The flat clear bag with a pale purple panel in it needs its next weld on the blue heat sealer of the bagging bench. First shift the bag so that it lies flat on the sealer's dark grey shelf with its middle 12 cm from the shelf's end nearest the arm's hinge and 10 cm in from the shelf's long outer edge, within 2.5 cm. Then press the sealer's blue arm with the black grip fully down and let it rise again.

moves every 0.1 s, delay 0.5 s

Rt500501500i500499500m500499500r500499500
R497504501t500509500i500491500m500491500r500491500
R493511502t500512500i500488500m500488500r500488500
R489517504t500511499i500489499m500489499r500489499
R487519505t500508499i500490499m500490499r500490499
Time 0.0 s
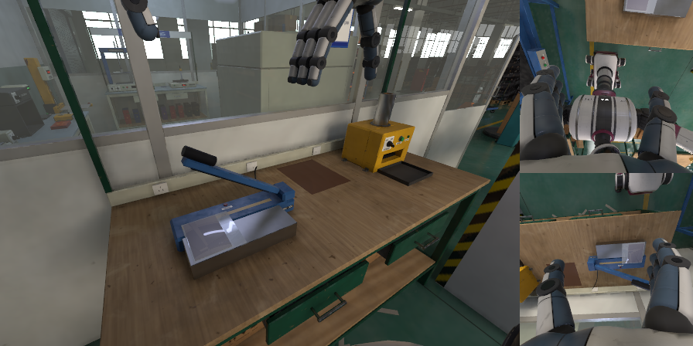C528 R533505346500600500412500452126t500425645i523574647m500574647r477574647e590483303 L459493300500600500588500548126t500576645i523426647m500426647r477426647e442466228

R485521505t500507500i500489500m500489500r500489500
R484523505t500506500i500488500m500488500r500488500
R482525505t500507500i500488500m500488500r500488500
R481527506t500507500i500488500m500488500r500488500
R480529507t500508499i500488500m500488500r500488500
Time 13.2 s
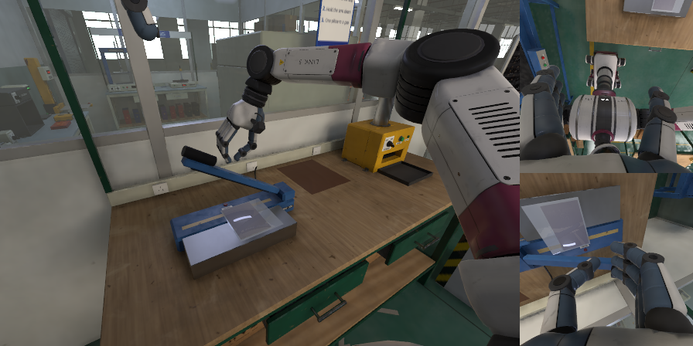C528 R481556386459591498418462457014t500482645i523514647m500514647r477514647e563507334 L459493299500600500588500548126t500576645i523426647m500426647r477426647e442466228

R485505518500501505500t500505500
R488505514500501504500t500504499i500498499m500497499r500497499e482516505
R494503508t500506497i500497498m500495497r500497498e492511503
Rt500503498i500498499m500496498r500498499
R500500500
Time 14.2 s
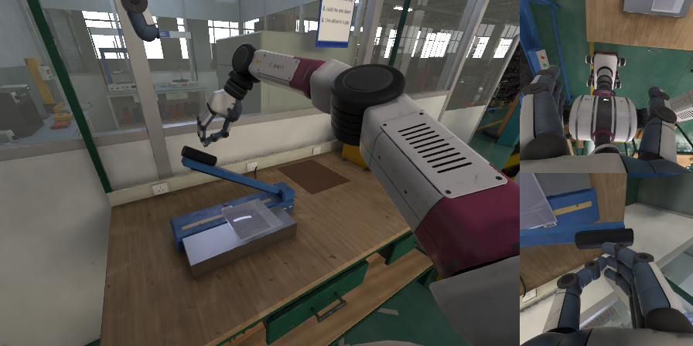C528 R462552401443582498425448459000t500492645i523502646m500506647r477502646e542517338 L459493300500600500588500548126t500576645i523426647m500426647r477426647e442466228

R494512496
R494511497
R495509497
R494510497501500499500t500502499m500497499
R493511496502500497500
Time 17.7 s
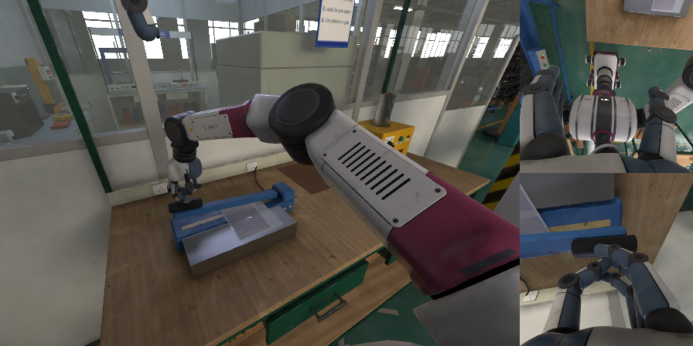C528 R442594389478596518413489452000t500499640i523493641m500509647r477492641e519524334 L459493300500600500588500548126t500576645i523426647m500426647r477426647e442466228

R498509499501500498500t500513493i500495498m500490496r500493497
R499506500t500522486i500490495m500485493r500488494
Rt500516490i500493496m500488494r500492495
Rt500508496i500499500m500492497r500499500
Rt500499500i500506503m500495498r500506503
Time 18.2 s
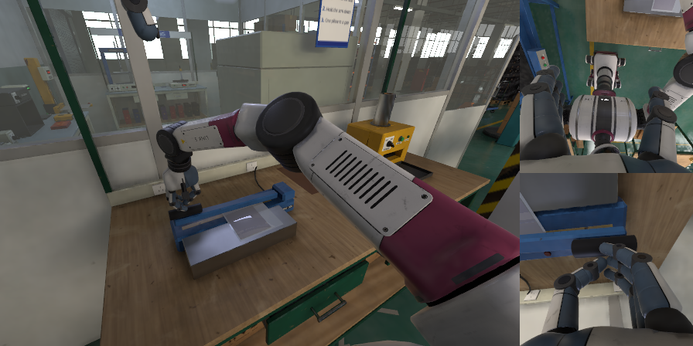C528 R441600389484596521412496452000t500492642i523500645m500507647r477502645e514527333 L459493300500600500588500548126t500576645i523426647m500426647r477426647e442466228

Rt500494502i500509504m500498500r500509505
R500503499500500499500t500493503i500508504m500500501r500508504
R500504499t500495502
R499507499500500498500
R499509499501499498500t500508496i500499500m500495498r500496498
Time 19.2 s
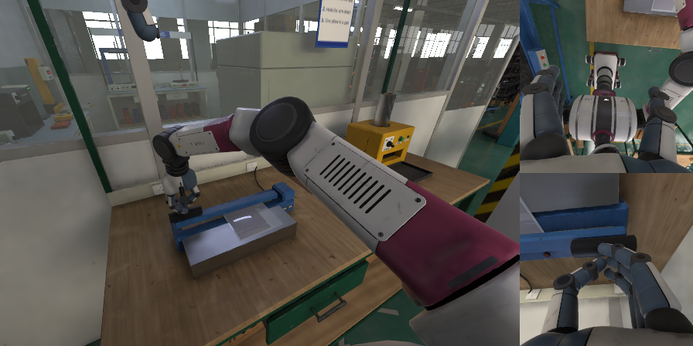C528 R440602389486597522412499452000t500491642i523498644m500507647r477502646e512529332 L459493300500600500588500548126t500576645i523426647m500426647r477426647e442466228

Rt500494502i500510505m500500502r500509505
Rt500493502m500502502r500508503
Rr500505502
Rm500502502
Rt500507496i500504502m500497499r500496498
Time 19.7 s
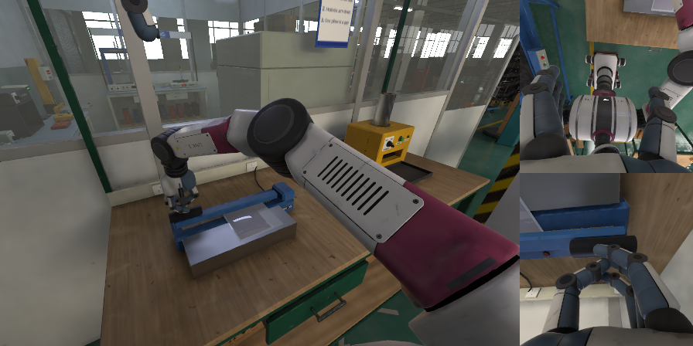C528 R440603389487596523412500452000t500497639i523492641m500507645r477492641e511529332 L459493300500600500588500548126t500576645i523426647m500426647r477426647e442466228

Rt500519490i500499500m500491497r500490495
Rt500523486i500496498m500488494r500487493
Rt500517490i500498499m500490496r500492496
Rt500509495i500502501m500493498r500500501
Rt500501499i500506503m500495500r500506503
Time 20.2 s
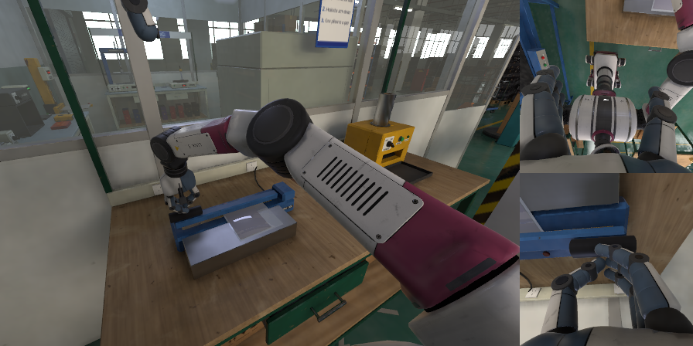C528 R440603389487596523412500452000t500490641i523494641m500506646r477502646e511529332 L459493300500600500588500548126t500576645i523426647m500426647r477426647e442466229

Rt500495502i500509505m500499502r500509505
Rt500491503i500510505m500502503r500509504
hold
hold
Rt500503500i500506504m500499501r500499500
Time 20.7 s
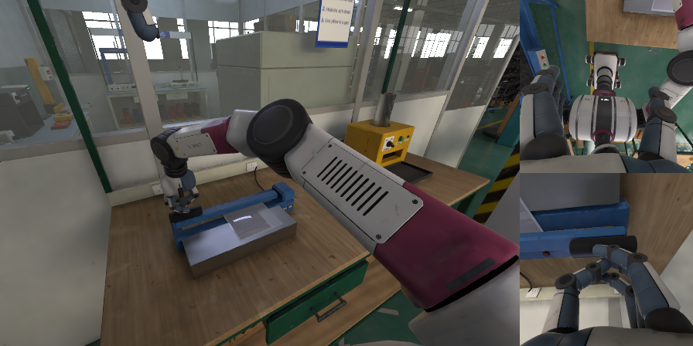C528 R440603389487596523412500452000t500497638i523491640m500507645r477491640e511529332 L459493300500600500588500548126t500576645i523426647m500426647r477426647e442466228

Rt500515494i500501501m500493498r500493497
Rt500525487i500496498m500487494r500488493
Ri500496498
R502509499t500513492i500499500m500491496r500497498
R501510499t500505497i500504503m500493499r500504503
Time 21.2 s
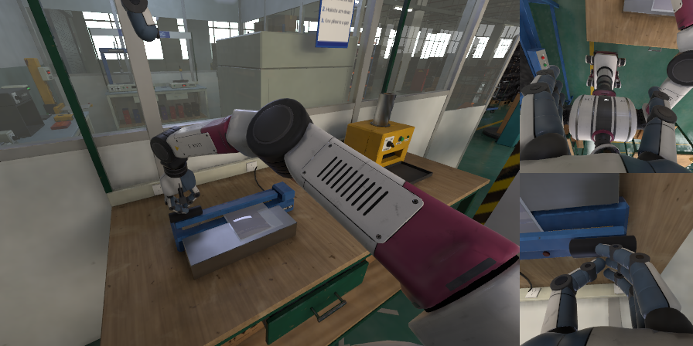C528 R440603389487596523412500452000t500489641i523495641m500506646r477501645e511529332 L459493300500600500588500548126t500576645i523426647m500426647r477426647e442466229

R501511498t500498501i500508505m500496501r500508505
R501512498t500493503i500510505m500500502r500510505
R501513498t500493502i500510505m500502502
Rm500502502
hold
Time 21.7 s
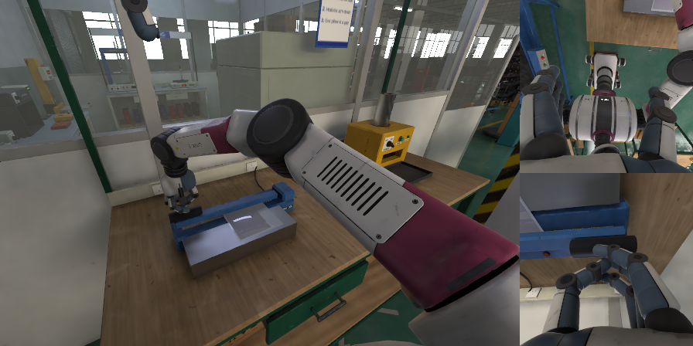C528 R440603389487596524412500452000t500498639i523491640m500507645r477491640e511529332 L459493300500600500588500548126t500576645i523426647m500426647r477426647e442466228

Rt500503499i500508505m500500502r500499500
Rt500514494i500502502m500494499r500493497
Rt500523487i500498500m500488496r500488494
Rt500519489m500490496r500490495
Rt500511494i500502502m500493499r500498499
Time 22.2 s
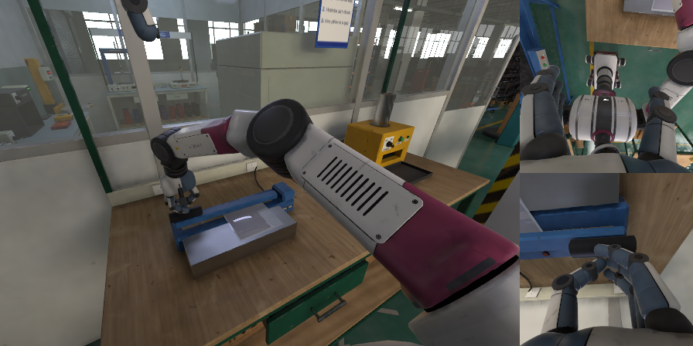C528 R439603389487596524412500452000t500490641i523493641m500506645r477501645e511529332 L459493300500600500588500548126t500576645i523426647m500426647r477426647e442466229

Rt500503497i500506503m500496500r500505502
Rt500497501i500509505m500500502r500509504
R502508499t500492502i500511505m500503503r500509504
R503503499498500500500
R503497499497500502500i500510505
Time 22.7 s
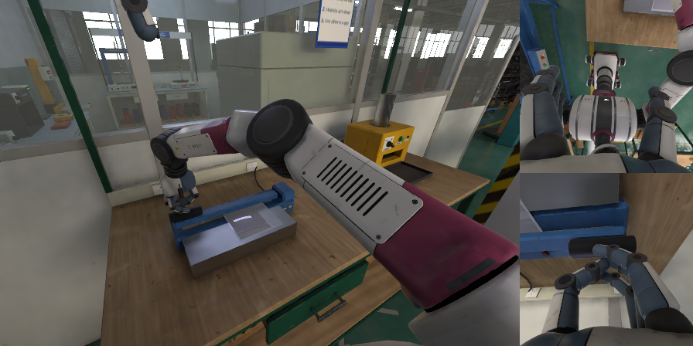C528 R439603389487596524412500452000t500496639i523491640m500506645r477492641e511529332 L459493300500600500588500548126t500576645i523426647m500426647r477426647e442466229

R503492500497500504500t500508497i500503502m500496499r500497499
R503486501497499505500t500520491i500495498m500488495r500491496
R504481502497500505500t500525487i500490495m500485493r500488494
R505481503497500505500t500517491i500493497m500488495r500492496
R506480503497500506500t500508496i500499500m500490496r500499500
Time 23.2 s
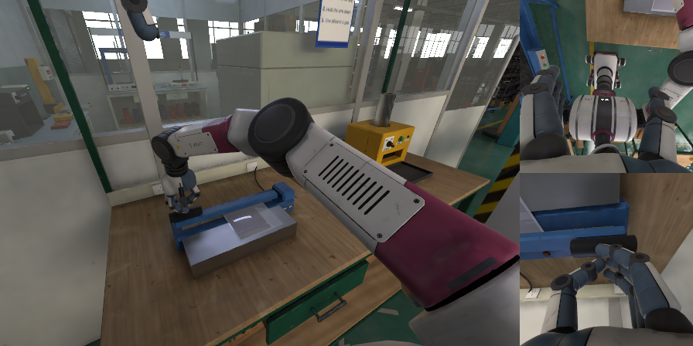C528 R440602389487597522412499452001t500489641i523496642m500508646r477501645e512529332 L459493300500600500588500548126t500576645i523426647m500426647r477426647e442466228

R507477504496500507500t500501500i500506503m500492498r500505503
R507476504495500507500t500494502i500509504m500496499r500509504
R509476505496500507500t500490504i500510504m500499500r500509504
R510476505496500508500t500492503r500507503
R511476506496500508500m500499500
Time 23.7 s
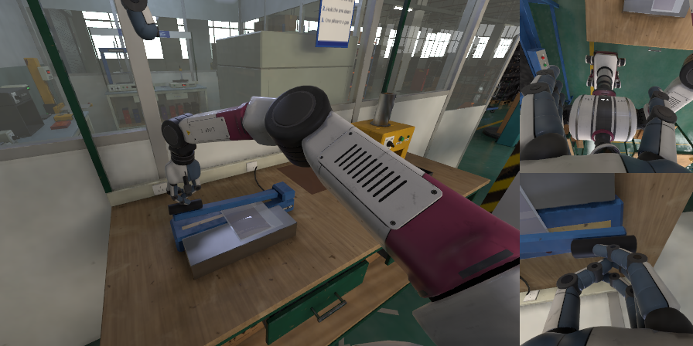C528 R442594389478596518413489452000t500500638i523491640m500508647r477491640e518525334 L459493299500600500588500548126t500576645i523426647m500426647r477426647e442466228

R511476506495500507500t500508497i500497499m500493497r500497498
R511477507496500507500t500519490i500491496m500487494r500490495
R511478508496500507500t500524486i500488494m500485492r500488493
R512479508496500508500t500515492i500494497m500488495r500494497
R512479507495500508500t500506497i500501501m500491497r500502502
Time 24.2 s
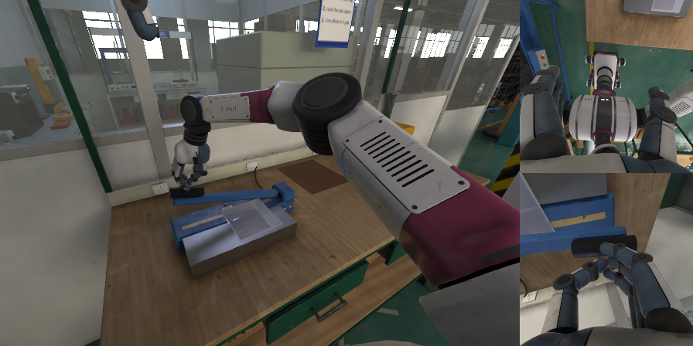C528 R446581392465593511415474454000t500491641i523501645m500508647r477501645e528520337 L459493299500600500588500548126t500576645i523426647m500426647r477426647e442466228

R512480506496499507500t500498500i500507504m500493498r500507504
R512482506496499506500t500492503i500509505m500497500r500509505
R512484506497500506500t500492503i500508504m500498500r500508504
R511486506497500505500i500505502r500505502
R510486506498500503500t500501500i500501500m500496499r500500499
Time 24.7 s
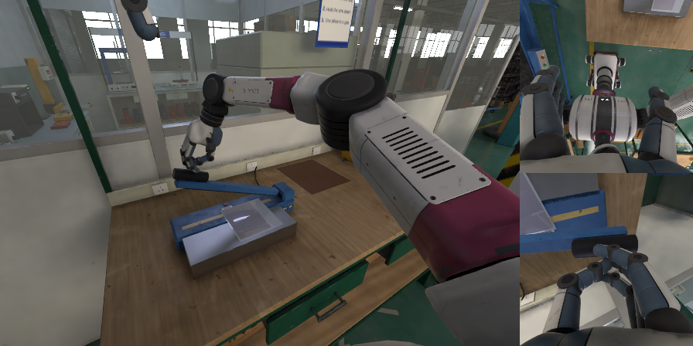C528 R452569395453588504420460456000t500500639i523492641m500509647r477492640e537519338 L459493299500600500588500548126t500576645i523426647m500426647r477426647e442466228

R508486505499500502500t500513493i500494497m500490495r500493496
R508484505t500523487i500488494m500485492r500488494
R509484505t500519489i500491495r500491496
R506489503t500510495i500498499m500489495r500498499
Rt500501499i500505502m500491496r500505502
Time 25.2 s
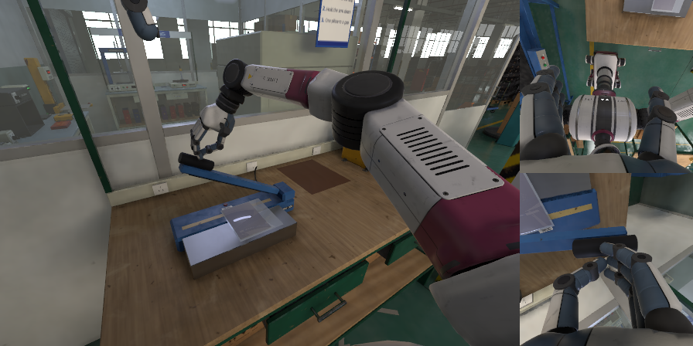C528 R458560398444583499425449458000t500492642i523501645m500508648r477502646e543519339 L459493300500600500588500548126t500576645i523426647m500426647r477426647e442466228

Rt500495502i500508504m500495498r500508504
Rt500491504i500509505m500497500r500509505
Rt500492503m500498500r500506503
R503499499500500499500t500489505i500510504m500504502r500510504
R509497495501500498500t500466510i500531508m500527507r500531508
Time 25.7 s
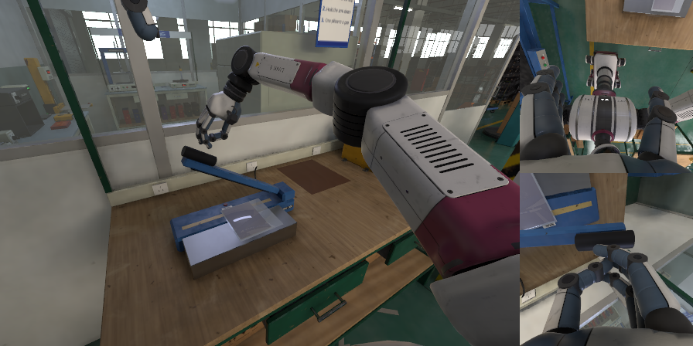C528 R462553400443582498426448459000t500500638i523492641m500509648r477492641e543518339 L459493300500600500588500548126t500576645i523426647m500426647r477426647e442466228

R515495492501500498500t500442506i500551506m500550505r500553506
R519494489502499497500t500440499i500556500m500553499r500557499
R522493487502499496500i500540496m500538495r500540495
R524492485502499496500t500476493i500528493m500523493r500527493
R526491484502499496500t500488496m500513495r500514496
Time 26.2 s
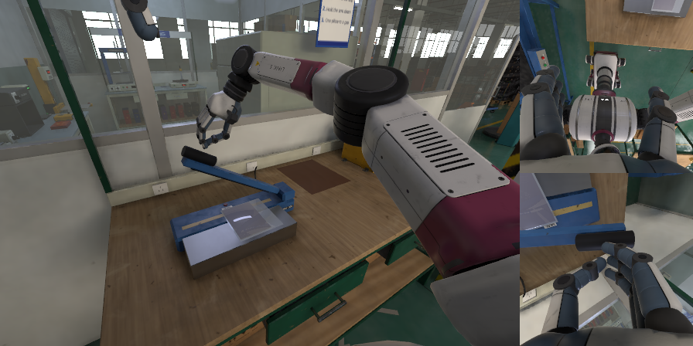C528 R462553400444583498425448459004t500489643i523505647m500510649r477505647e543517339 L459493300500600500588500548126t500576645i523426647m500426647r477426647e442466228

R528491483502498495500t500494498m500507497e527484490
R529491483503498495500t500498499m500503498e528485489
R529490483503498495500t500501500
R530490483502499495500
R529490483502499495500m500500499
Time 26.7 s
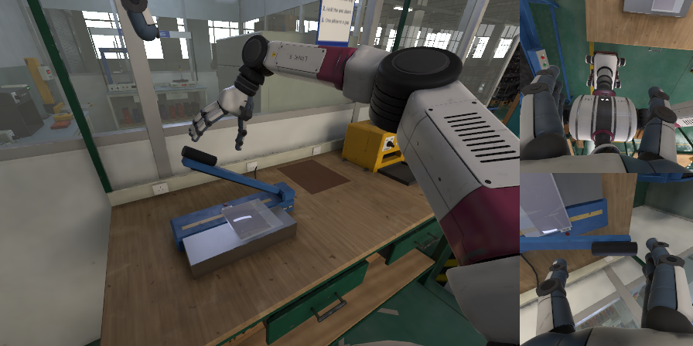C528 R473549393449586501423454456126t500426646i523569649m500570650r477569648e557511337 L459493300500600500588500548126t500576645i523426647m500426647r477426647e442466228

R528491483503499495500
R527492484503498494500
R524492485502498495500
R522493486501499496500
R520494488501499496500
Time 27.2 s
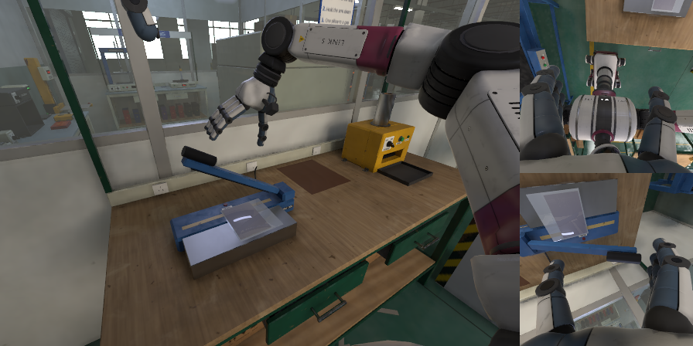C528 R488544385456590505420463452126t500424645i523574647m500574647r477574647e573505331 L459493300500600500588500548126t500576645i523426647m500426647r477426647e442466228

R518494490501499497500
R512495493501499498500
hold
R501500500500500499500
hold
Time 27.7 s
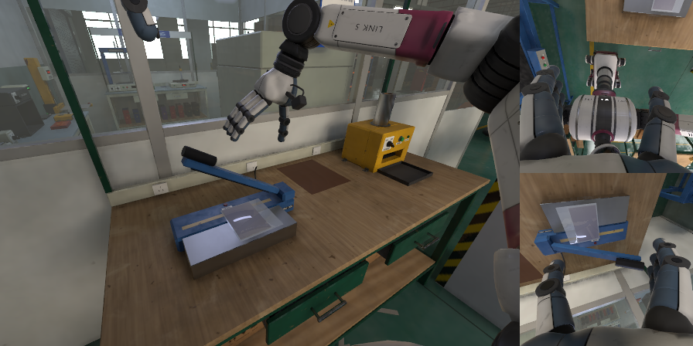C528 R500540377462592508419471449126t500424645i523574647m500574647r477574647e585502325 L459493300500600500588500548126t500576645i523426647m500426647r477426647e442466228

hold
hold
hold
hold
hold
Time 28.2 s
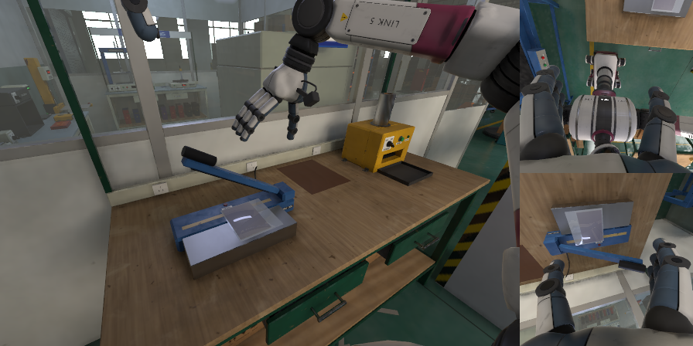C528 R506539374465593509419475447126t500424645i523574647m500574647r477574647e589502323 L459493300500600500588500548126t500576645i523426647m500426647r477426647e442466228

hold
hold
hold
hold
hold
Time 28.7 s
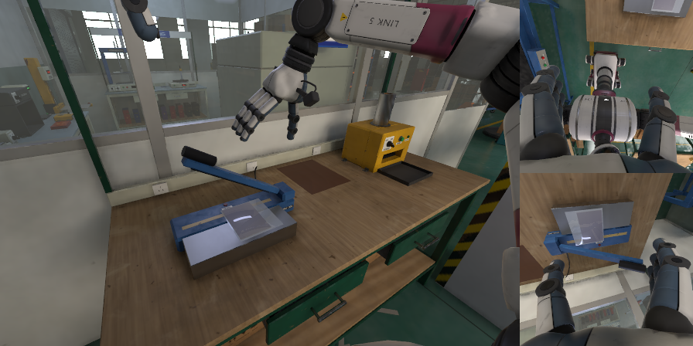C528 R506539374465593509419475447126t500424645i523574647m500574647r477574647e589502323 L459493300500600500588500548126t500576645i523426647m500426647r477426647e442466228

hold
hold
hold
hold
hold
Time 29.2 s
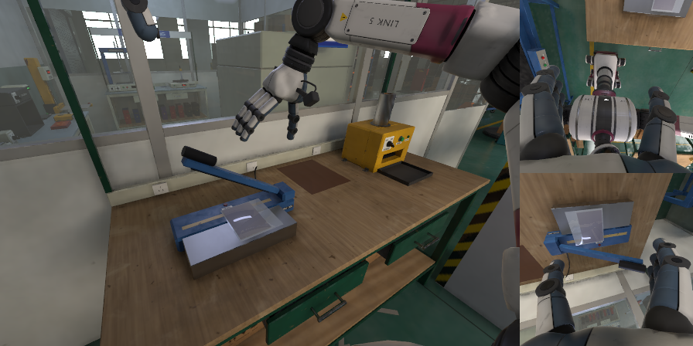C528 R506539375465593509419475447126t500424645i523574647m500574647r477574647e589502323 L459493300500600500588500548126t500576645i523426647m500426647r477426647e442466228

done
